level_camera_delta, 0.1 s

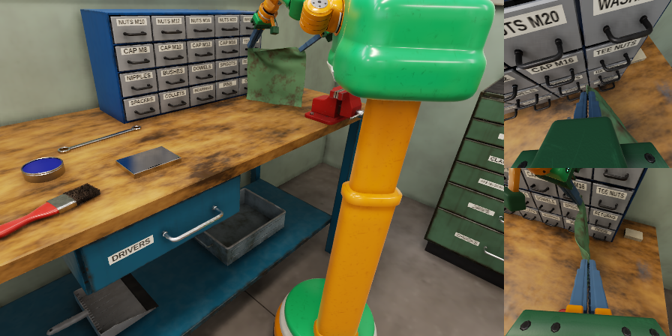R 203 171 1295, -66 64 39, 50 0 86, 2. L 3 173 1361, -35 78 52, 83 1 56, 2. Camera 1293, 2 48 88, 100 -4 0

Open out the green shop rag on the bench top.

R492509479499497499499 L492509478497498497500
